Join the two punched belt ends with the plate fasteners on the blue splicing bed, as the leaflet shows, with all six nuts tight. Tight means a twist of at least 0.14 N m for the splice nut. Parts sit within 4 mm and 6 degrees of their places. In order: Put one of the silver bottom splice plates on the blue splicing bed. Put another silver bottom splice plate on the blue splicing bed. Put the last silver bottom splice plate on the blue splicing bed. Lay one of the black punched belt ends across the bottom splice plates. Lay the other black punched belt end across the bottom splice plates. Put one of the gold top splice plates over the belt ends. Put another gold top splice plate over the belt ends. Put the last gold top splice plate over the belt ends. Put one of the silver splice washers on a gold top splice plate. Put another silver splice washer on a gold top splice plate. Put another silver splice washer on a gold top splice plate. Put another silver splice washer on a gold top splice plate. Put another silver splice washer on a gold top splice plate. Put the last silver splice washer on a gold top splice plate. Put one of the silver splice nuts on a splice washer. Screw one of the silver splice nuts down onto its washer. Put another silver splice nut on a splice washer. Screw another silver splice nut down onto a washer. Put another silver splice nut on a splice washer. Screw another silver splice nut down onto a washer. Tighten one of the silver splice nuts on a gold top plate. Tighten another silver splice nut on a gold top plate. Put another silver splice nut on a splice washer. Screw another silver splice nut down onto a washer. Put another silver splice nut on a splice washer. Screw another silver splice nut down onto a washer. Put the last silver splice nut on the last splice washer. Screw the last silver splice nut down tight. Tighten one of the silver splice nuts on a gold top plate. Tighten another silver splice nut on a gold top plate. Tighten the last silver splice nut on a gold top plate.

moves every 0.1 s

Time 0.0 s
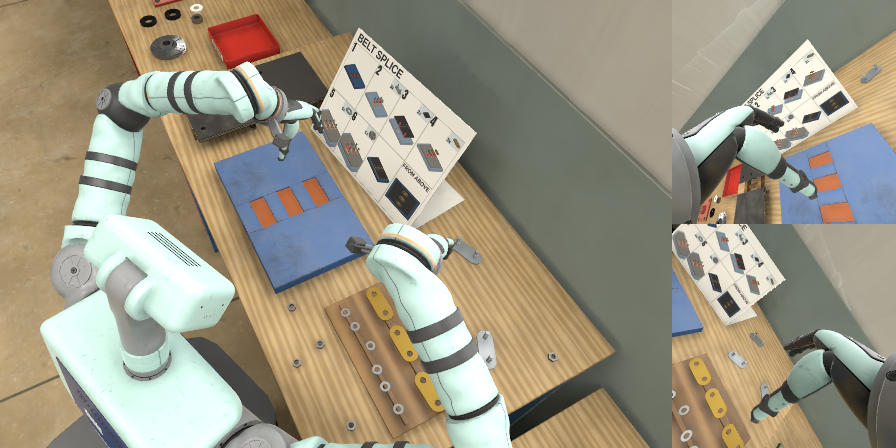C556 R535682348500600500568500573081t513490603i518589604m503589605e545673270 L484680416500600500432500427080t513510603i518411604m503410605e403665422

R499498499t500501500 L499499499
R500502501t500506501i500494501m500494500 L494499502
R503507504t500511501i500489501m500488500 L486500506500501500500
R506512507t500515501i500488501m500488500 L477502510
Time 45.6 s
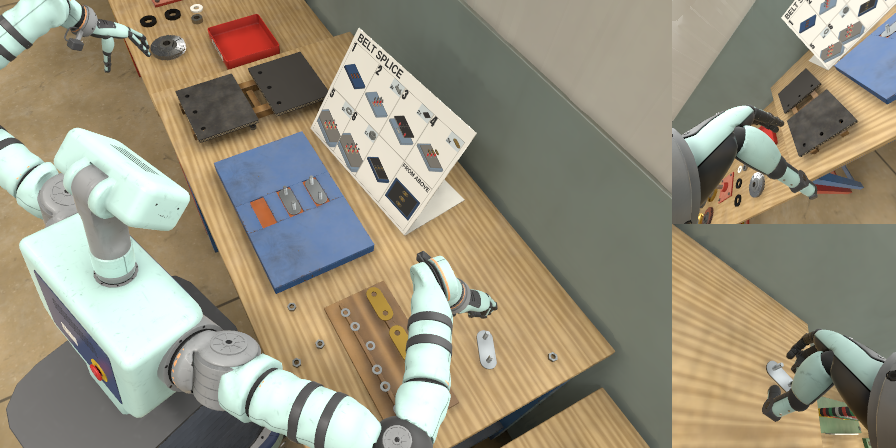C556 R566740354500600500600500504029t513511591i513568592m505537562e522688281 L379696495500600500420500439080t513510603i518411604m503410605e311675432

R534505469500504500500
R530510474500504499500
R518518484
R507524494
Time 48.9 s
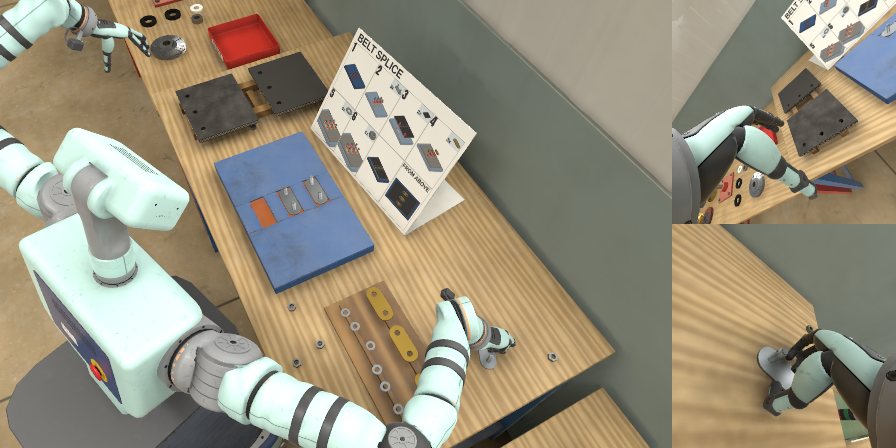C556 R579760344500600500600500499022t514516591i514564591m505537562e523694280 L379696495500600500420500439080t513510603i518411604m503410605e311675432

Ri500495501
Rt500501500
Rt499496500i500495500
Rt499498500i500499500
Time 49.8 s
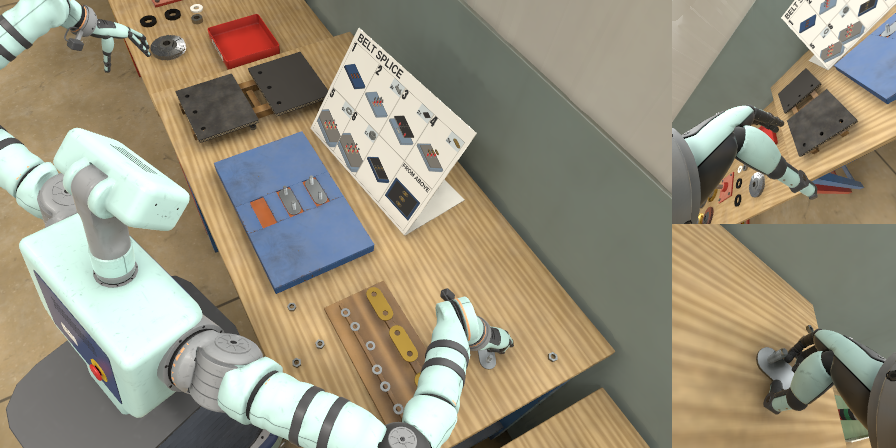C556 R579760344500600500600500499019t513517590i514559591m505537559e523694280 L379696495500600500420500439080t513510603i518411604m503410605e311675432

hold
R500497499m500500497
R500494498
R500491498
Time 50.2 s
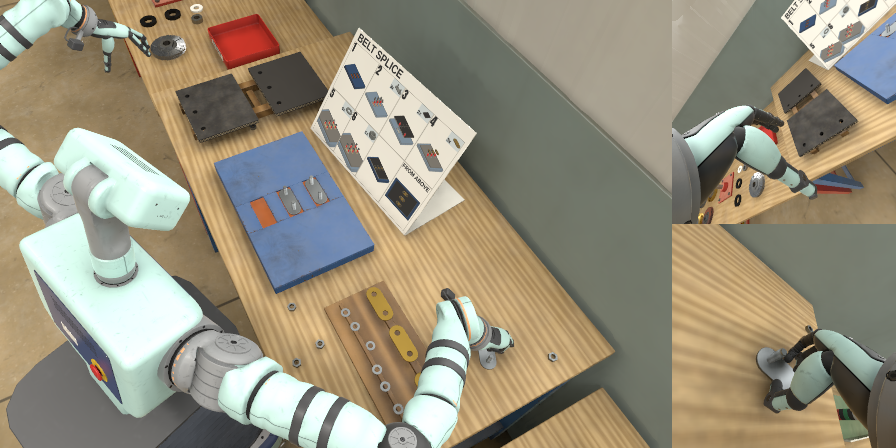C556 R579759343500600500600500499018t514518591i514559591m505537556e522693280 L379696495500600500420500439080t513510603i518411604m503410605e311675432

R499490499
R499491500
R499491500
R499491499
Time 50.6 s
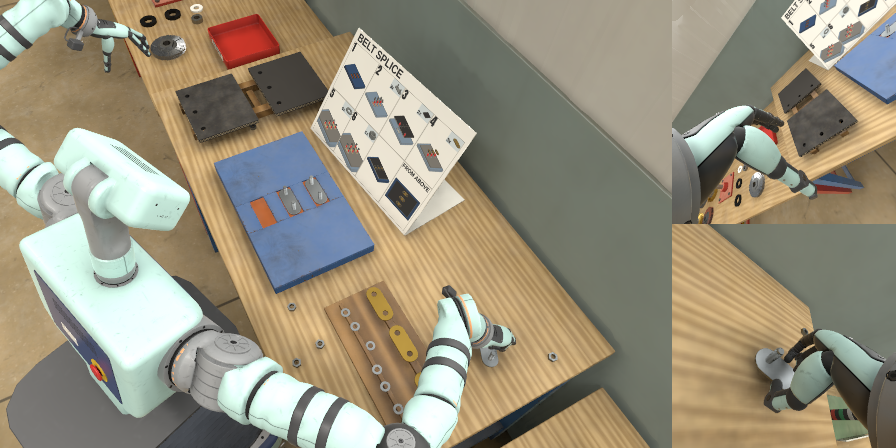C556 R579756343500600500600500499018t514518591i514559591m505537555e522692279 L379696495500600500420500439080t513510603i518411604m503410605e311675432

R499492499
R499494499
hold
hold
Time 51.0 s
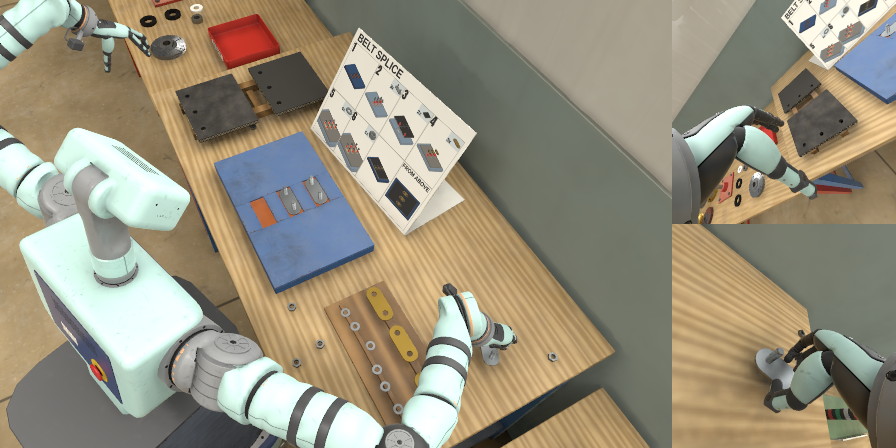C556 R579754343500600500600500499018t514518591i514559591m505537555e522691279 L379696495500600500420500439080t513510603i518411604m503410605e311675432

hold
R499493500
R499487500
R499481500
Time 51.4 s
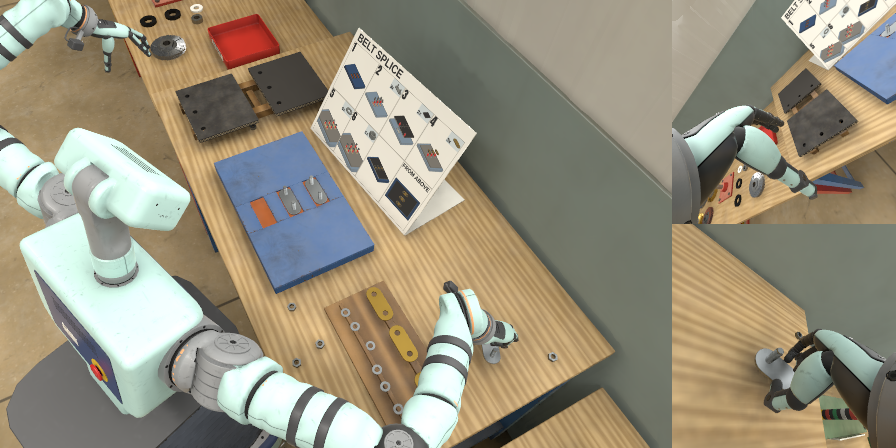C556 R579751343500600500600500499018t514518591i514559591m505537555e521690279 L379696495500600500420500439080t513510603i518411604m503410605e311675432

R498477502500499500500
R491477505
R484479509500498500500
R476487515500497500500
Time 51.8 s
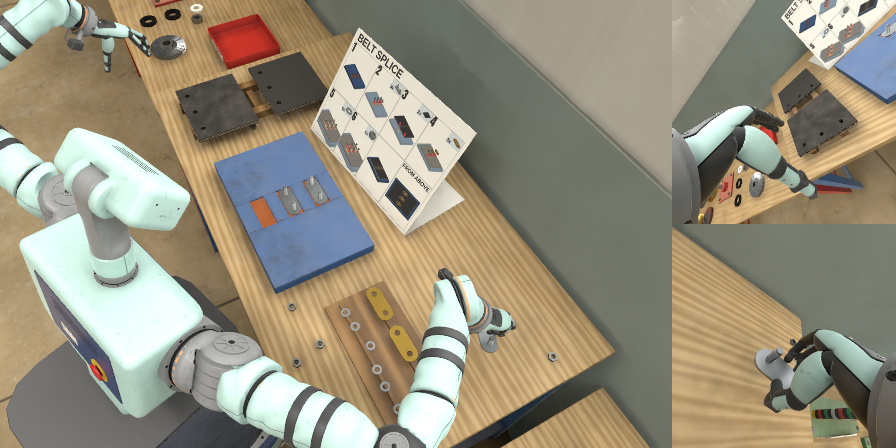C556 R574742347500600500600500501018t514518591i514559591m505537555e520688278 L379696495500600500420500439080t513510603i518411604m503410605e311675432

R470494520500497500500
R466497522500496500500
R463498523500496501500
R462498524500496501500
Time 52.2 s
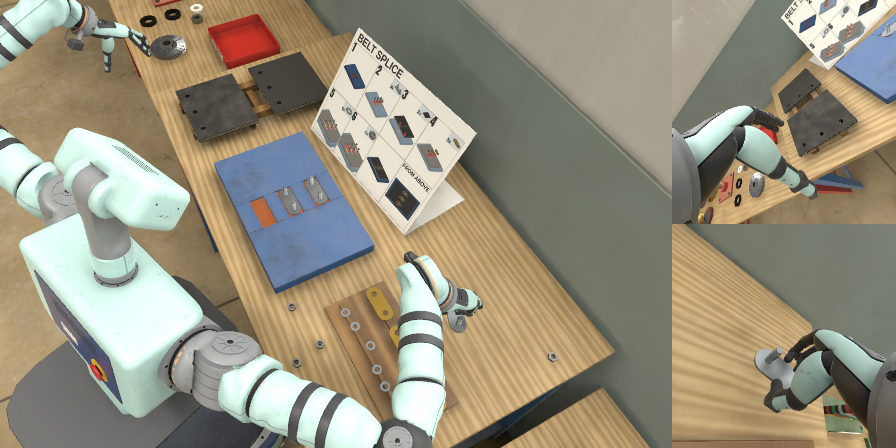C556 R559741357500600500600500507018t514518590i514559591m505537555e522689281 L379696495500600500420500439080t513510603i518411604m503410605e311675432

R463498524500496500500e509504517
R463498525500496500500
R463498525500496501500
R463499525500496501500
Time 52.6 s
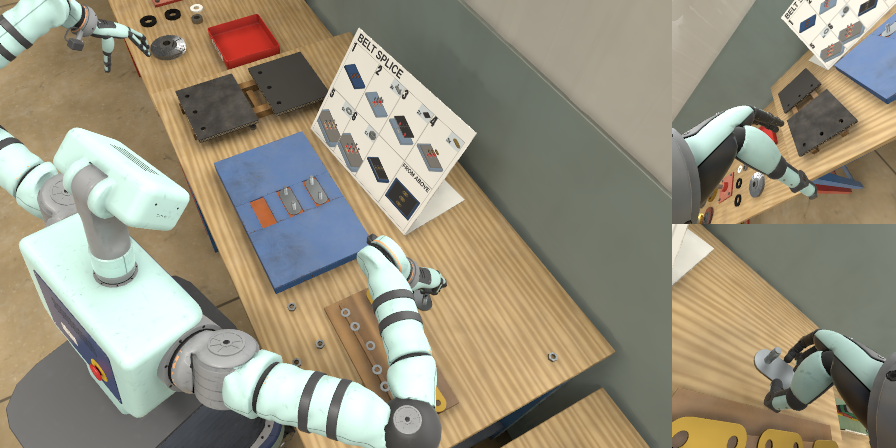C556 R545741367500600500599500512018t514518590i514559591m505537555e526691289 L379696495500600500420500439080t513510603i518411604m503410605e311675432

R463499525500496501500
R463499525500496500500
R464499524500495500500
R465498523500495501500
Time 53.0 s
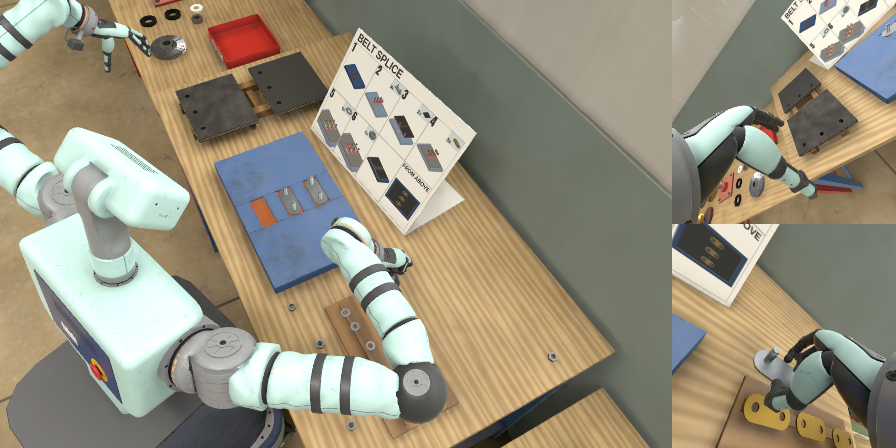C556 R526742379500600499598500520018t514518590i514559591m505537555e530694303 L379696495500600500420500439080t513510603i518411604m503410605e311675432

R464498523500496501500
R463498523500496500500
R463498523501496500500
R463498523501496500500
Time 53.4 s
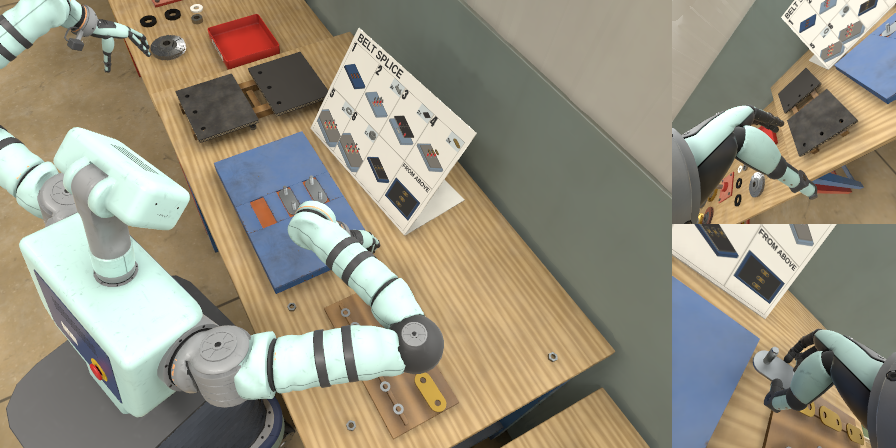C556 R510741390500600500597500525018t514518590i514559591m505537555e531693321 L379696495500600500420500439080t513510603i518411604m503410605e311675432

R463498524500496501500
R463498524500496501500
R463498523500496500500e486487543
R464497523500496500500t499501499i501495498m500500499e482480541
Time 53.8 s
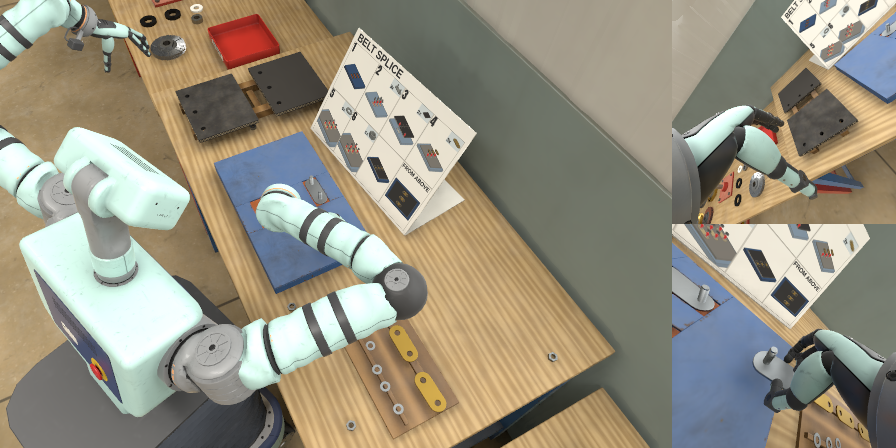C556 R494741401501600499595500531018t514518590i514559591m505537555e526688341 L379697495500600500420500439080t513510603i518411604m503410605e311675432

R464497523501495501500e479481538
R464497522501495501500e478486535
R464497522500496501500e475487534
R465497522500496500500e473491533
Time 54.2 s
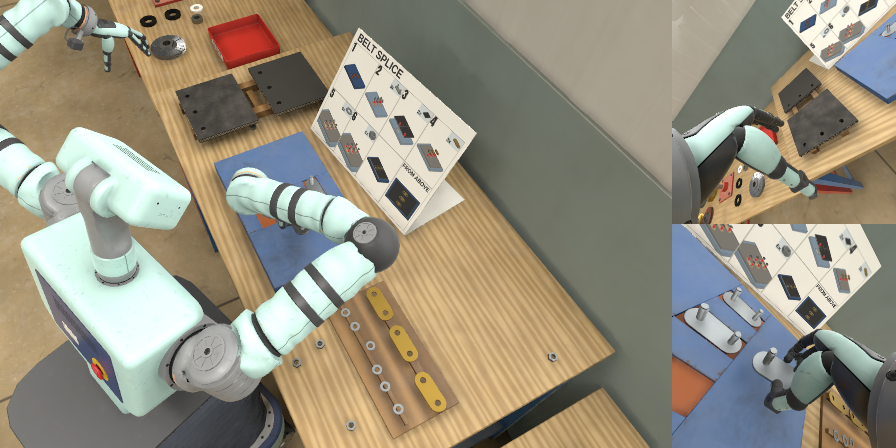C556 R478741412500600499593500537018t513518591i514559591m505537554e515679357 L379696495500600500420500439080t513510603i518411604m503410605e311676432

R465498522501496500500e474497531
R467499520501496501500e476501527
R470499518501496501500t501504499i500496499e476497522
R475498516501497501500i500498501e475492518
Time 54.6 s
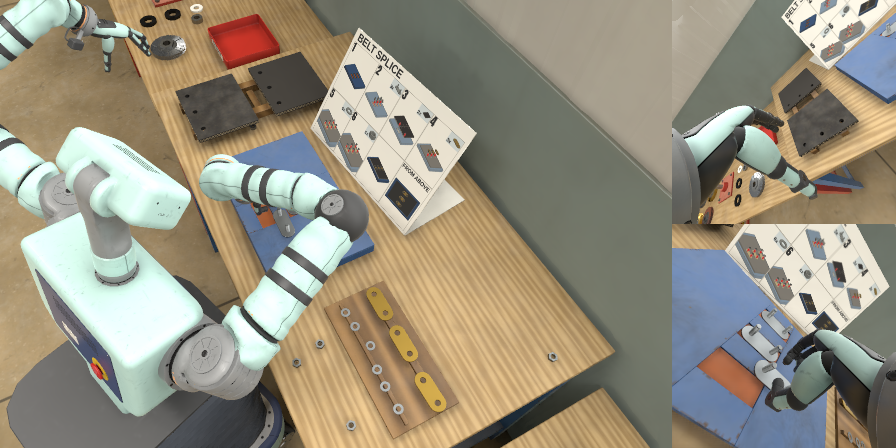C556 R465741420500600499591500542014t513519590i515554589m505537554e503677370 L379697495500600500420500439080t513510603i518411604m503410605e311676432

R479500514501497500500t501501501i500500502m500500508
R484504510t501504501i500497502
R489507507500499501500i500496501
R494509503500499501500t500504500i500495500
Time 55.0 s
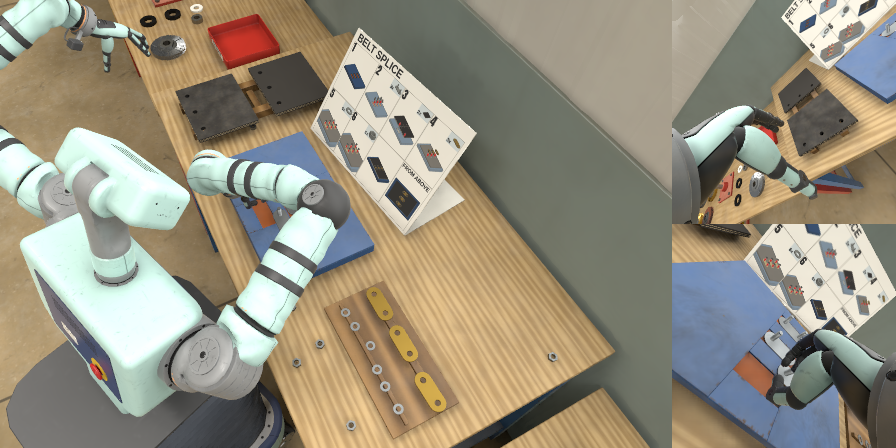C556 R457744426500600499590500544008t514524591i515551592m505537562e495677375 L379697495500600500420500439080t513510603i518411604m503410605e311676432

R497508500t500504500i500495500m500500501
R499504498t500504500i500495500
Ri501495500
Rt501503500i501495500
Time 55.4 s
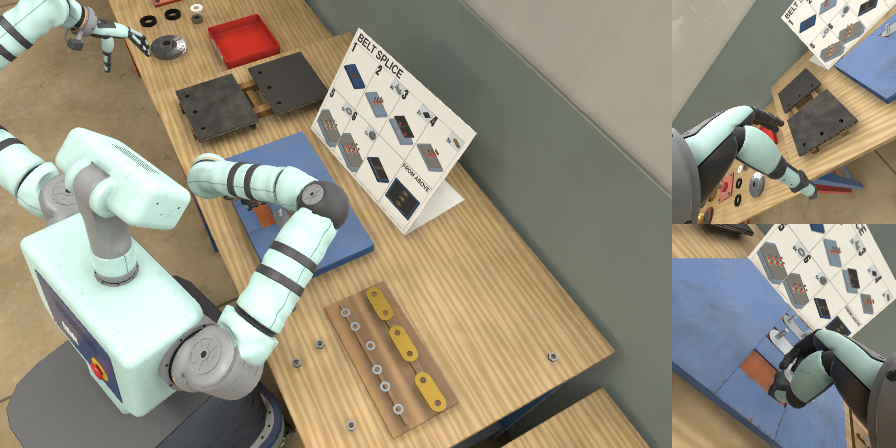C556 R457746426500600499589500545001t514528591i516545592m505537562e495679376 L379696495500600500420500439080t513510603i518411604m503410605e311676432

Rt500503500
Rt500504500i500497499
Rt500504500
Rt500505500
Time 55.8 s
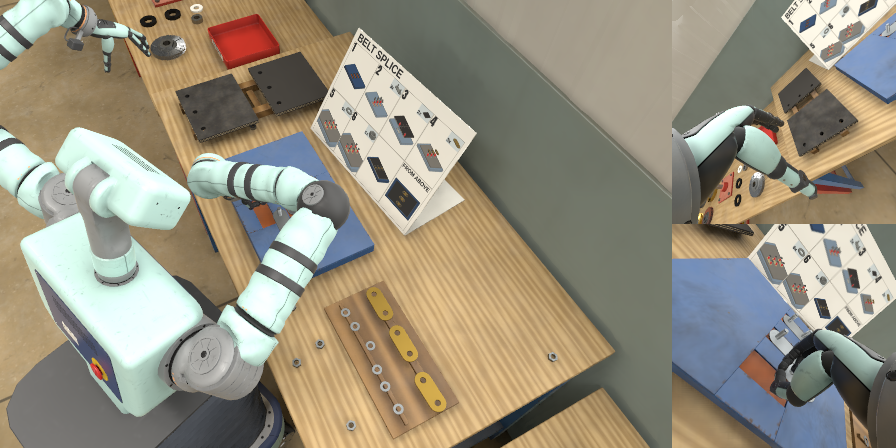C556 R457746426500600499589500545000t515531591i516543592m505537562e495679376 L379697495500600500420500439080t513510603i518411604m503410605e311676432

Rt500505500
Rt500505500
Rt501502498i501497498m500500499
Rt501503497i501495497m500500497
R501499498t501503497
Rm500500497
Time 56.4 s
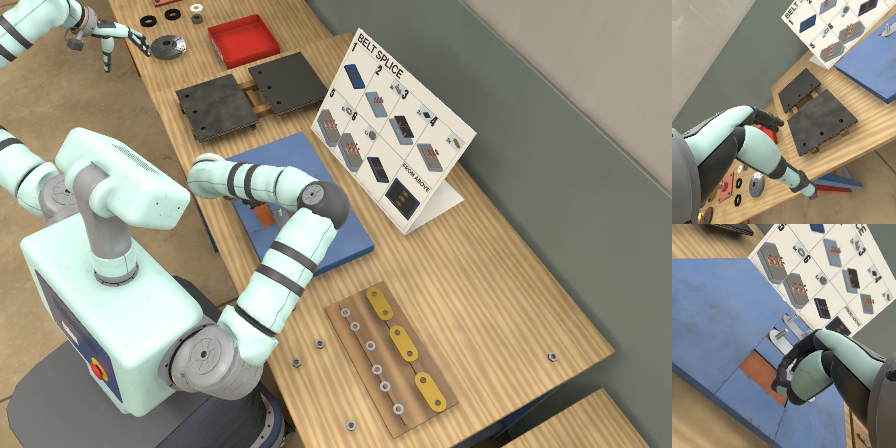C556 R457746426500600499589500545000t515534590i516542591m505537560e495679376 L379697495500600500420500439080t513510603i518411604m503410605e311676432

R500498498m500500497
hold
Rm500500497
R500494499t500502499i500499499m500500499
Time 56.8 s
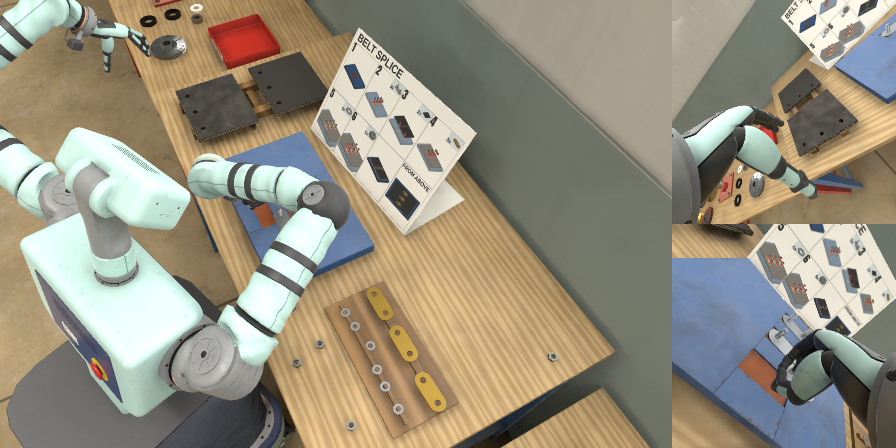C556 R457746426500600499589500545000t515534590i516542591m505537557e495679376 L379696495500600500420500439080t513510603i518411604m503410605e311676432

R501486499t499493502i499510501m500500502
R505484496t497483501i497519501m500500505
R511488491500501500500t497480501i497521501
R516492488t498484499i498517499m500499503
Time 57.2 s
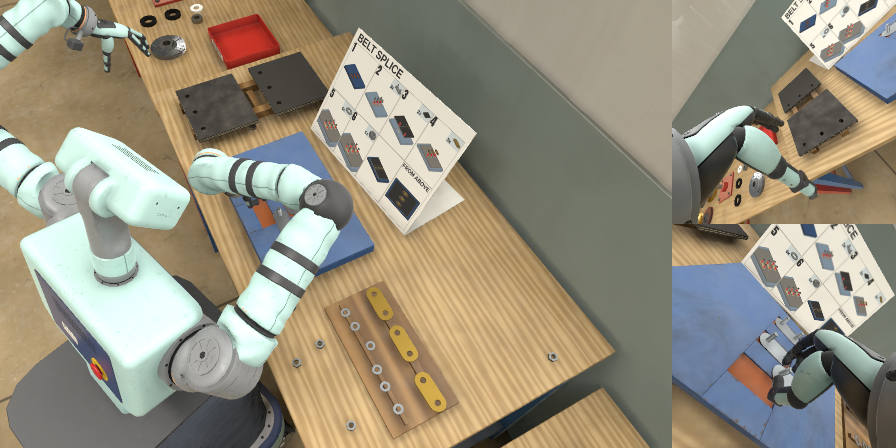C556 R459741424500600500590500544015t512520592i514558592m505537561e497675373 L379697495500600500420500439080t513510603i518411604m503410605e311676432

R518496487500502500500t500491499m500500502e516501488
R518499487
R518500488500501500500i500502500
R514503490500501500500
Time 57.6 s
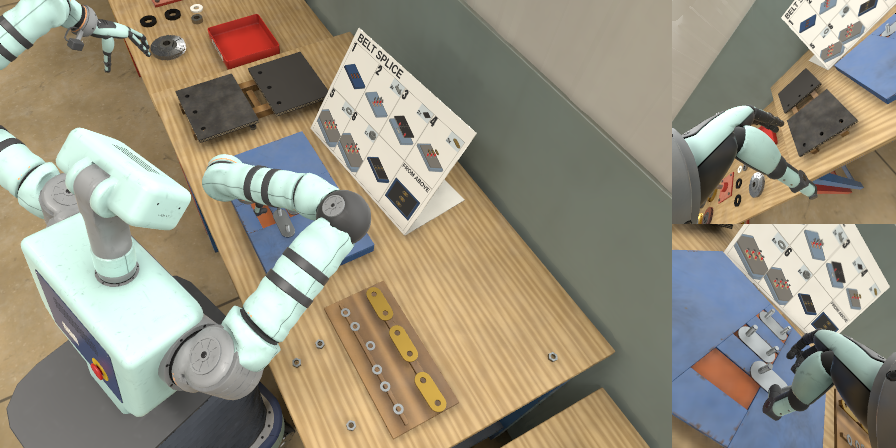C556 R467740419499600500590501543028t512512591i513567591m505537562e504675367 L379697495500600500420500439080t513510603i518411604m503410605e311676432

R508507494
R503506497
R500502498
hold
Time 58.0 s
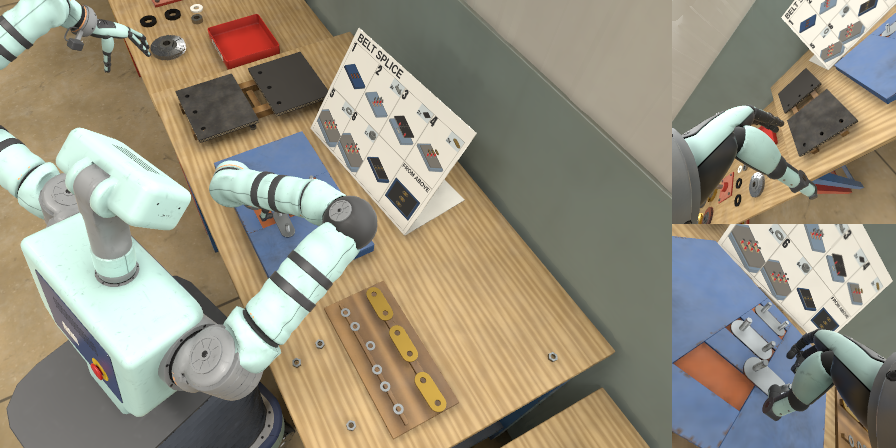C556 R470743418500600500591501542028t512512591i513568591m505537562e506676366 L379697495500600500420500439080t513510603i518411604m503410605e311676432

hold
hold
hold
R500504498
R500510498
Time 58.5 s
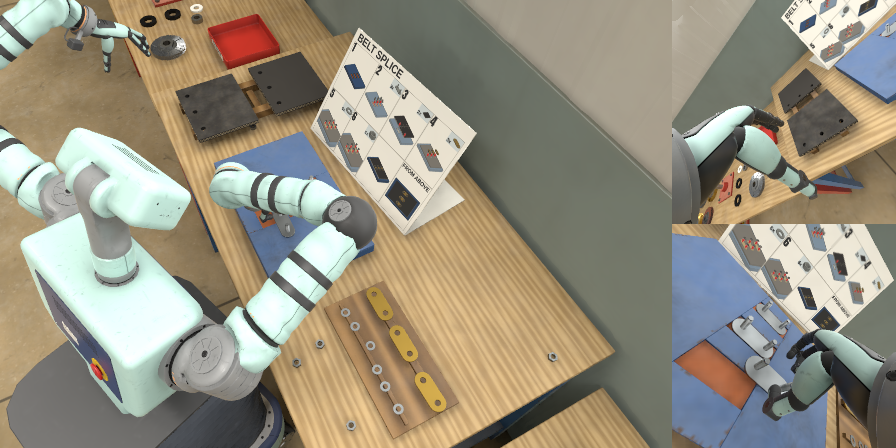C556 R469744418500600500591500542028t512512591i513568591m505537562e506677366 L379696495500600500420500439080t513510603i518411604m503410605e311676432

R500512497
R501512497
R501511498e502513503
R501509499e502513503
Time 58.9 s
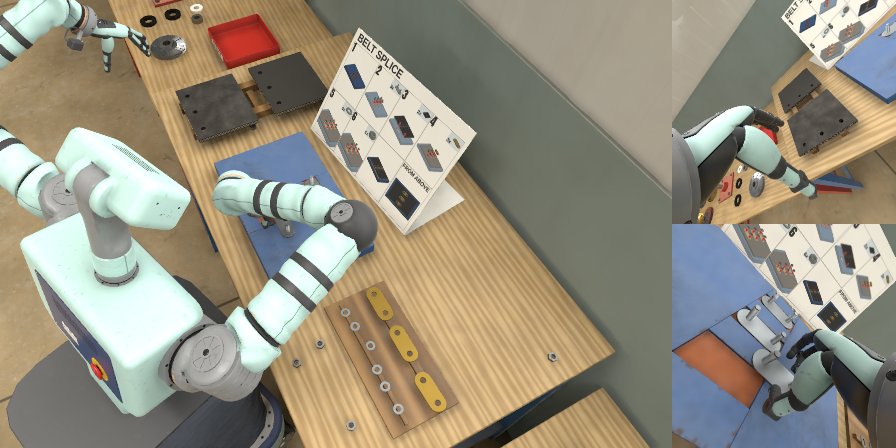C556 R470750417500600500591500542028t512511591i513568591m505537562e507681368 L379696495500600500420500439080t513510603i518411604m503410605e311676432

R500508499e501510503
R500506498e500507502
R500502498e500504501
hold
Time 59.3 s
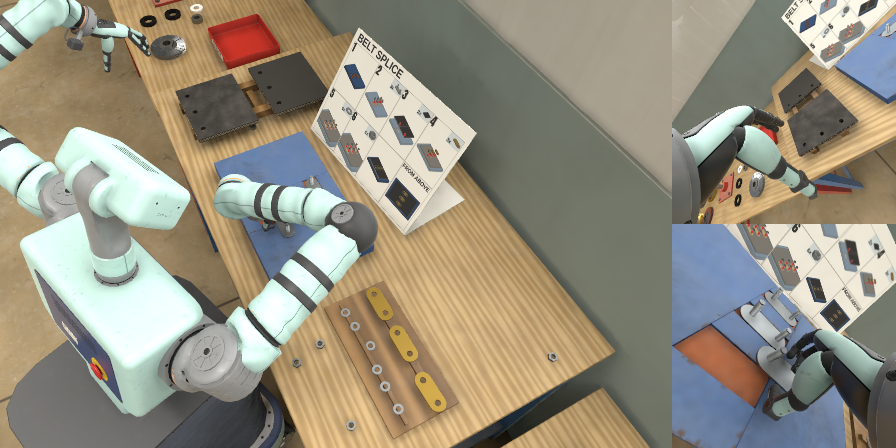C556 R470752417500600500591500542028t513512591i513568591m505537562e507683368 L379697495500600500420500439080t513510603i518411604m503410605e311676432

hold
Rt500499500
Rt501503500i500497501
Rt501505500i500495501
hold
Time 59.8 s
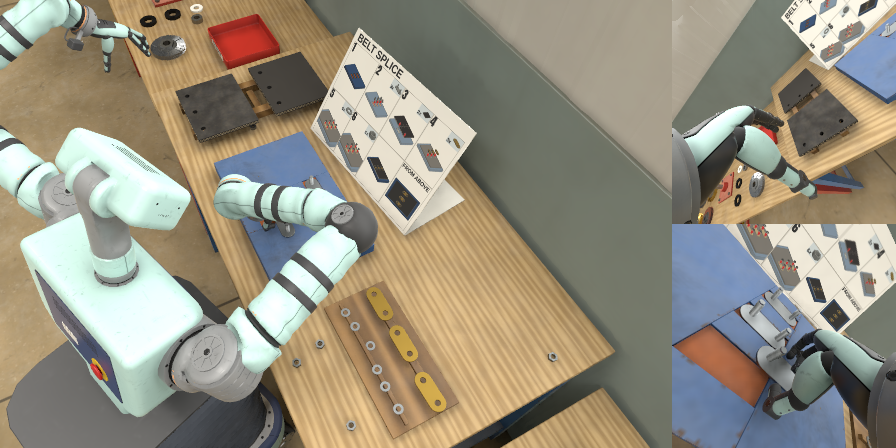C556 R470752417500600500591500542025t513514591i513566591m505537562e507683368 L379696495500600500420500439080t513510603i518411604m503410605e311676432

Ri501495500
Ri501495500
Rt500501500i500495500
Rt500496500i501495501
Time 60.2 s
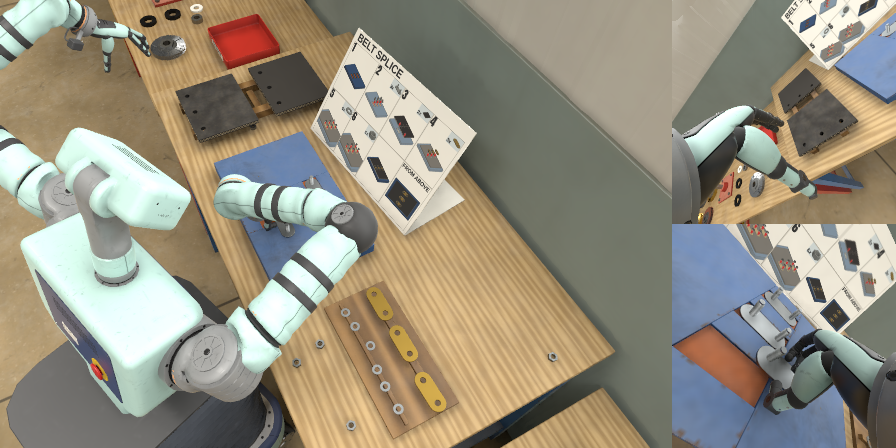C556 R470752417500600500591500542020t513517591i514561591m505537562e507683368 L379697495500600500420500439080t513510603i518411604m503410605e311676432

Rt500498500i500499500
Rt500502499i500498499m500500498
Rm500500497
Rt500505499i500497499
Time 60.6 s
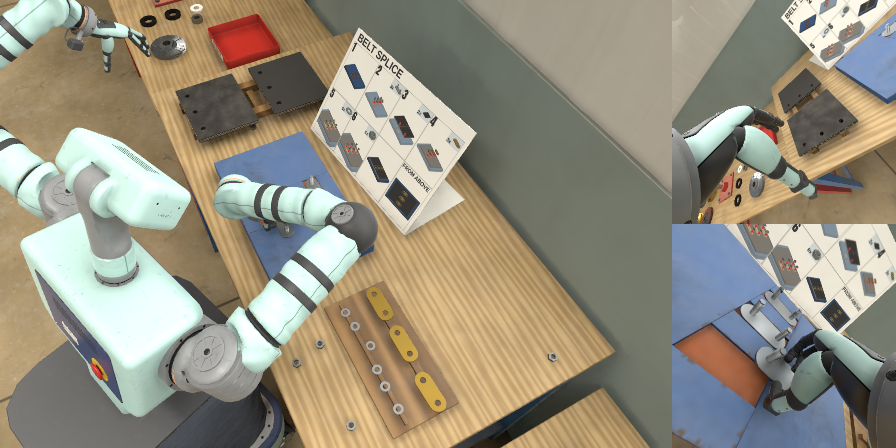C556 R470753417500600500591500542019t513516590i514559591m505537561e507683368 L379697495500600500420500439080t513510603i518411604m503410605e311676432

Ri500496500m500500497
Rm500500497
hold
R500496499m500500497
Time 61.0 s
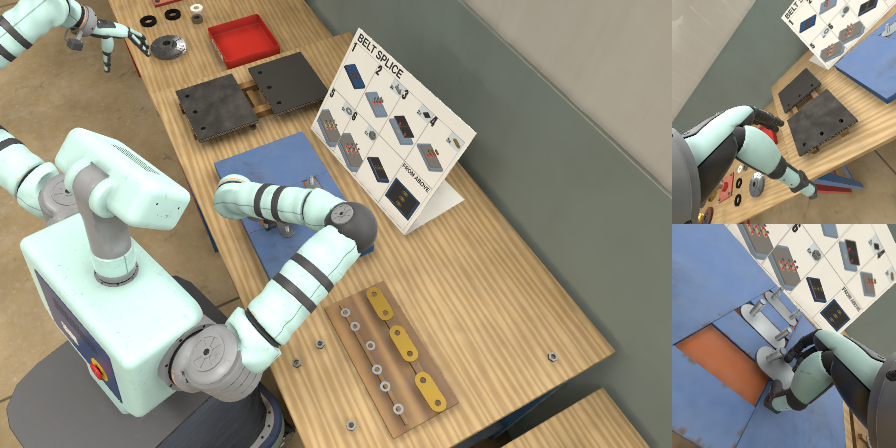C556 R470752417500600500591500542018t513517591i514559591m505537557e507683368 L379696495500600500420500439080t513510603i518411604m503410605e311676432

R500492499
R500489500
R499487500
R495488501
